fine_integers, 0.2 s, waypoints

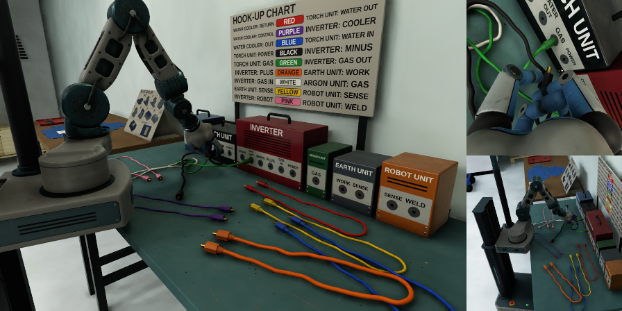R 498 320 80, 55 37 -75, 55 -83 -1, 18, tips 0 -15 155, -14 0 124, 0 22 159, 24 0 96. Base. Camera 138 -742 391, 37 88 -28, 92 -39 -2
49811,31952,7977,-26415,-7897,-9949,1800,0,-1542,15469,-1393,0,12449,0,2158,15948,2365,0,9556,0,0,0

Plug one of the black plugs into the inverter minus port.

52135,33367,6886,-28577,-3142,-10809,403,0,-951,15196,-1517,0,12210,0,989,15441,2341,0,9828,4,1,-5
